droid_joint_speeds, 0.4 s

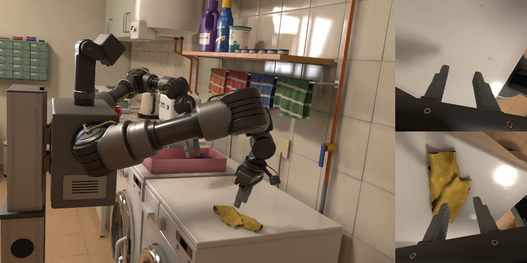R joints 117 31 -118 99 -60 32 34, 530 -195 941, -11 26 -96, -80 -59 -7, 39. L joints 120 44 -106 117 -62 19 -80, 502 200 995, 13 -35 -93, -93 -36 0, 40. Torso joints 638. Base. Camera -50 -1242 1375, 36 92 -18, 93 -35 8

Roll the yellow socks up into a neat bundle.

[0.08, -0.17, -0.16, 0.08, 0.02, -0.11, -0.56, 0.70, 0.00, 0.00, 0.00, 0.00, 0.00, 0.01, 0.00, 0.64, -0.002, 0.000, 0.000, 0.000]
